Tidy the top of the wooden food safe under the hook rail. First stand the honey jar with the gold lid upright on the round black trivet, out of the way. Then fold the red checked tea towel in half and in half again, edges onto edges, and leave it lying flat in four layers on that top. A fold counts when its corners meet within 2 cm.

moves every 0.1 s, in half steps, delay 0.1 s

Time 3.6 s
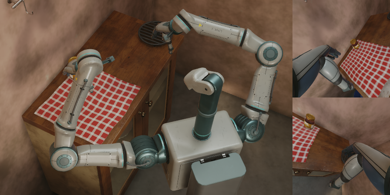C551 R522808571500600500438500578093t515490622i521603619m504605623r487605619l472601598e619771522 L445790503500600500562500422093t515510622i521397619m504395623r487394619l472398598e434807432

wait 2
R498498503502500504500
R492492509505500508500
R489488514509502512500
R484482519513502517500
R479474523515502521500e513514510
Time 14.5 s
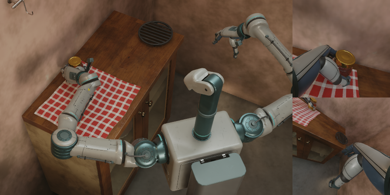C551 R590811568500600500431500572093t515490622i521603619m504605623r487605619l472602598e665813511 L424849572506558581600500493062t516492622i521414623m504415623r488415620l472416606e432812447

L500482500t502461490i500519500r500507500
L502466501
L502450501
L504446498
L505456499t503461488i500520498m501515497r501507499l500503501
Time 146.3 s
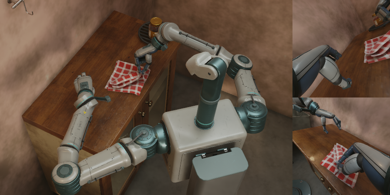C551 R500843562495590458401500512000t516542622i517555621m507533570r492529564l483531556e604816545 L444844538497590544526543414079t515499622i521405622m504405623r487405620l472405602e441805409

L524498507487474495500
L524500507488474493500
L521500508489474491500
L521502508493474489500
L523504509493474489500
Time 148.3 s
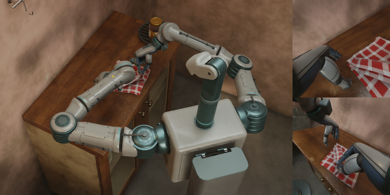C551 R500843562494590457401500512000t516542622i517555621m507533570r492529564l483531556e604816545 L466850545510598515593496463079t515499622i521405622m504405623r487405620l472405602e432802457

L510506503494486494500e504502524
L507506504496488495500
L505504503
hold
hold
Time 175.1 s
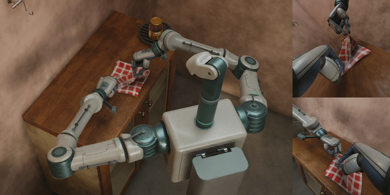C551 R495837551479592466403486521000t516542622i517555621m507533570r492529564l483531556e611817544 L472856549521584550468555422000t521455580i518450619m506463588r491469578l480468571e434806426

hold
hold
hold
L501502503
L501502505
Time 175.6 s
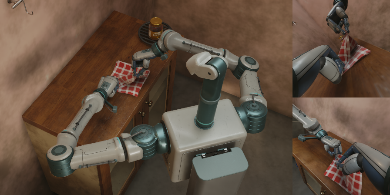C551 R495837551479592466403486521000t516542622i517555621m507533570r492529564l483531556e611817544 L472857549521584551468555422000t521455580i518450619m506463588r491469578l480468571e433806427

L500504507
L501506505
L502508504
L501510503
L501508503
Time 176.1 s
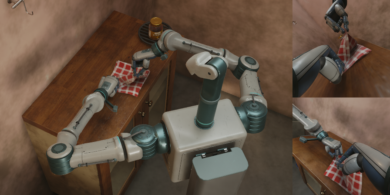C551 R495837551479592466403486521000t516542622i517555621m507533570r492529564l483531556e611817544 L473859551521584550468555422000t521455580i518450619m506463588r491469578l480468571e433807429

L502506501
L500504500
hold
hold
hold
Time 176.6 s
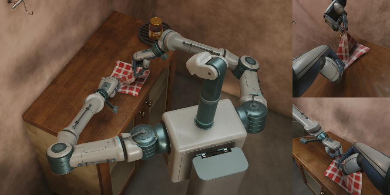C551 R495836551479592466403486521000t516542622i517555621m507533570r492529564l483531556e611817544 L473860551521584551468555422000t521455580i518450619m506463588r491469578l480468571e433807429

R499506495501498498500
R497510489504498498500 Li499501500
R498514485507498497500
R499516486507498497500
R498520485505496496500
R498522485505496496500
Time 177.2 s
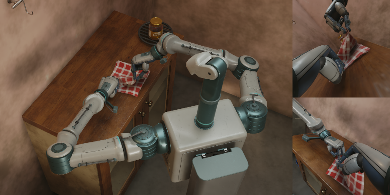C551 R495839548482593469403487519000t516542622i517555621m507533570r492529564l483531556e611817544 L473860551521584551468555422000t521455580i518450619m506463588r491469578l480468571e433807429

R498524485508496495500
R499524486509496496500
R499526486508496495500e496508500
R499528486508496495500
R498528487508494495500
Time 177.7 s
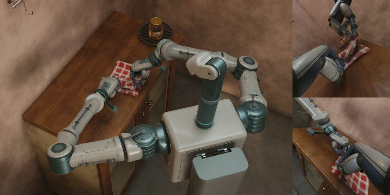C551 R495846545487596474401490514000t516542622i517555621m507533570r492529564l483531556e610818544 L473860551521584551468555422000t521455580i518450619m506463588r491469578l480468571e433807429

R499526490508496495500
R499528495508498495500 Li500502499
R499526495507498497500
R499526497507498497500e498514496
R499522497505498499500
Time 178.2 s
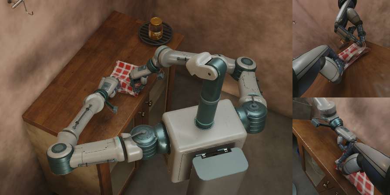C551 R495854542492598481401494510000t516542622i517555621m507533570r492529564l483531556e609819544 L473860551521584551468555422000t521455580i518450619m506463588r491469578l480468571e433807429

R498520499505498499500 Li500503499
R498518499 L500502500i500503499
hold
R500504500 Li500502499
Li500501500
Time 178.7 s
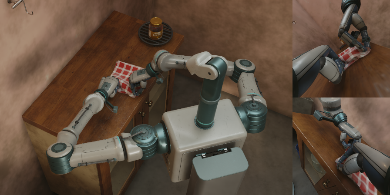C551 R494858542493599484401494509000t516542622i517555621m507533570r492529564l483531556e608821544 L473860551521584551468555422000t521455580i518451619m506463588r491469578l480468571e433807429

hold
R500502500499500497500
R499502502500500493500
R497502501498500487500 Li500500499
R497504501499500483500
R497504501499500486500
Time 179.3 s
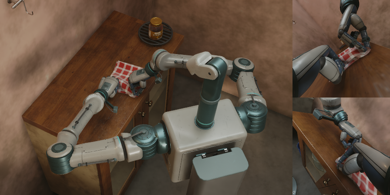C551 R495858542498599484400499509000t516542622i517555621m507533570r492529564l483531556e606819544 L473860551521584551468555422000t521455580i518451619m506463588r491469578l480468571e433807429

R497504501499500490500
hold
hold
hold
L497502501i499500500
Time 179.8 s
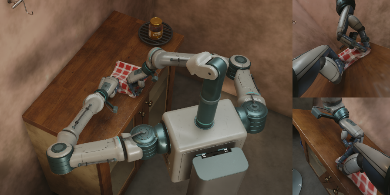C551 R494858542505598483401507509000t516542622i517555621m507533570r492529564l483531556e602816545 L473860551521584551468555422000t521455580i518451619m506463588r491469578l480468571e433807429

L495502501
L490502501
L487502502
L485502502i500501499
L486502501
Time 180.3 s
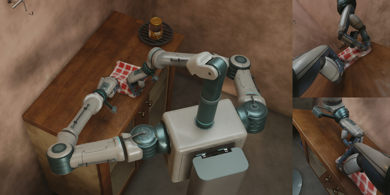C551 R494858542505598483401507509000t516542622i517555621m507533570r492529564l483531556e602816545 L471860551521584551468555422000t521455580i518450619m506463588r491469578l480468571e433807429

L486502501
L487502499i500504499
L487502499i500503499
L486502501i501505498
L487502502i500503498
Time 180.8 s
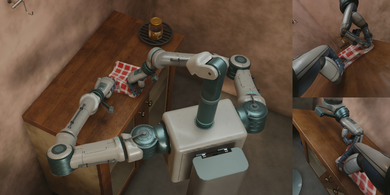C551 R494858542505598483401507509000t516542622i517555621m507533570r492529564l483531556e602816545 L468860550521584551468555423000t521455580i518450619m506463588r491469578l480468571e433807428

L490504501i500503498
L494504499i500503499
L496502500i501504499
Li501506498
Li501507497
